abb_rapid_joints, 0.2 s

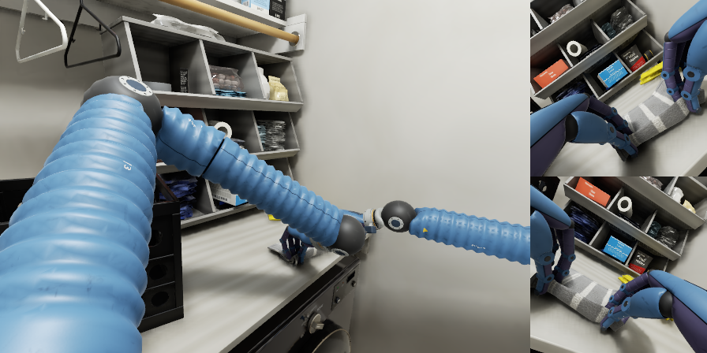R joints 87 42 -88 100 -103 25 -151, 808 -22 30, 15 49 -86, 72 54 43, 7, tips 15 23 145, 24 43 143, 5 46 141, -10 42 137. L joints 119 21 -125 115 52 -94 139, 727 77 30, 43 13 -89, -67 -61 -42, 7, tips 14 -18 145, 23 -40 141, 8 -41 142, -11 -43 138. Torso joints 460. Camera 26 175 432, 97 1 -24, 2 -100 5
T_ROB_R: MoveAbsJ [86.8,42.4,-88.3,99.6,-103.1,25.3,-150.8], vmax, fine, tool0;
T_ROB_R: g_MoveTo 6.5;
T_ROB_R: Set_thumb [15.4,22.7,144.7];
T_ROB_R: Set_index [23.9,42.8,143.0];
T_ROB_R: Set_middle [4.8,45.8,141.4];
T_ROB_R: Set_ring [-10.4,42.0,136.8];
T_ROB_L: MoveAbsJ [119.0,21.4,-124.7,115.4,52.2,-93.6,139.4], vmax, fine, tool0;
T_ROB_L: g_MoveTo 6.9;
T_ROB_L: Set_thumb [13.7,-18.2,145.4];
T_ROB_L: Set_index [22.7,-39.5,141.1];
T_ROB_L: Set_middle [8.3,-40.7,141.8];
T_ROB_L: Set_ring [-11.0,-42.8,138.2];
Set_torso [460.2];

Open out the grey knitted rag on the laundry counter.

T_ROB_R: MoveAbsJ [86.7,42.3,-88.5,99.4,-102.5,25.4,-151.2], vmax, fine, tool0;
T_ROB_R: g_MoveTo 0.0;
T_ROB_R: Set_thumb [17.5,60.7,140.7];
T_ROB_R: Set_index [16.9,23.7,131.6];
T_ROB_R: Set_middle [5.4,36.3,136.8];
T_ROB_R: Set_ring [-10.0,39.3,135.3];
T_ROB_L: MoveAbsJ [119.0,21.3,-124.7,115.3,52.3,-93.5,139.3], vmax, fine, tool0;
T_ROB_L: g_MoveTo 0.2;
T_ROB_L: Set_thumb [17.0,-54.0,142.3];
T_ROB_L: Set_index [17.0,-24.5,131.9];
T_ROB_L: Set_middle [5.3,-32.2,136.4];
T_ROB_L: Set_ring [-10.9,-43.4,138.0];
